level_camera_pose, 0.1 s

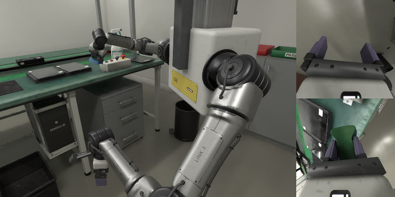R -334 254 1177, -31 82 47, 88 43 -18, 41. L -195 569 542, -12 99 9, -12 -11 99, 94. Base. Camera 1156, -1 42 91, 100 2 0
R417564544469582547588543482041 L451642385488599509488489599094 B500500500

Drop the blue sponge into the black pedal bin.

R417563543466582547587546483038 L451642386
